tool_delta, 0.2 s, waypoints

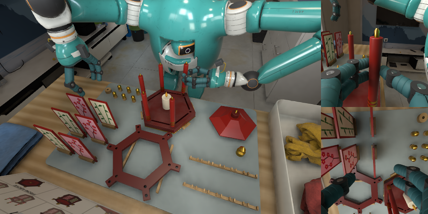R -248 320 401, 0 100 0, 33 0 95, 60, tips 0 -39 145, 12 38 147, -12 38 147. L 75 407 531, -95 5 29, 29 0 96, 11, tips 0 15 145, 12 -13 146, -12 -14 146. Base. Camera 1340, -5 74 67, 100 7 0

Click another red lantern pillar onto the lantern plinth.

R500500500500500500501t500500500i500500500m500500500 L498500500500499500490t500475487i500522489m500521490 B500500500
